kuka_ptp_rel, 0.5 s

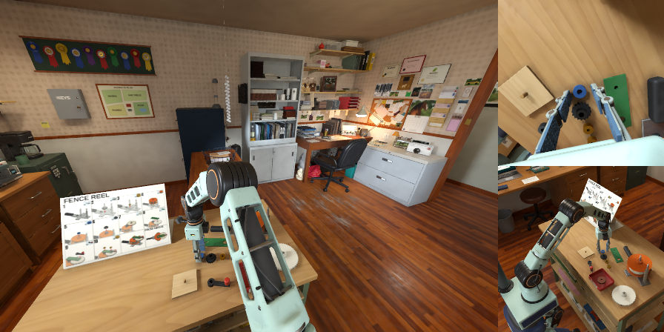R joints 1 47 14 86 -13 50 132, 591 81 26, 0 0 -100, 91 -42 0, 47. Torso joints 330. Camera 5 98 683, 84 -37 -39, -40 -92 0

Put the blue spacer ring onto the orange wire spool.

PTP_REL {A1 -0.39, A2 -0.01, A3 -0.10, A4 0.22, A5 0.03, A6 -0.18, A7 0.35}
GRIP(41.5)
